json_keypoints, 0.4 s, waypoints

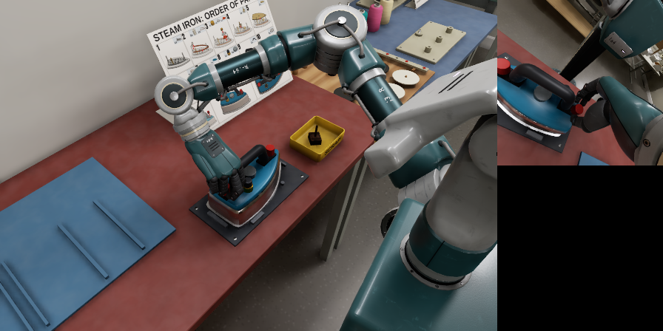R 437 -89 105, 1 0 -100, -99 12 -1, 25, tips 15 27 125, 24 67 125, 6 67 125, -10 40 66, -21 39 59. Base. Camera 113 308 707, 38 -57 -72, -83 -56 0
{"arm": {"points": [436.1, -89.2, 225.0, 459.3, -91.3, 105.1, 414.6, -85.9, 104.9], "thumb": [15.4, 26.7, 124.7], "index": [23.6, 66.5, 125.4], "middle": [5.9, 67.0, 125.1], "ring": [-10.0, 40.1, 65.9], "little": [-21.4, 39.2, 59.4]}, "base": [0.0, 0.0, 0.000]}

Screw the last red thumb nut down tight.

{"arm": {"points": [434.9, -88.4, 224.9, 458.6, -84.7, 105.1, 413.4, -91.3, 104.7], "thumb": [15.4, 26.5, 124.2], "index": [23.5, 67.4, 125.6], "middle": [5.9, 66.2, 125.6], "ring": [-10.0, 40.2, 65.4], "little": [-21.2, 39.0, 59.4]}, "base": [0.1, 0.0, 0.000]}
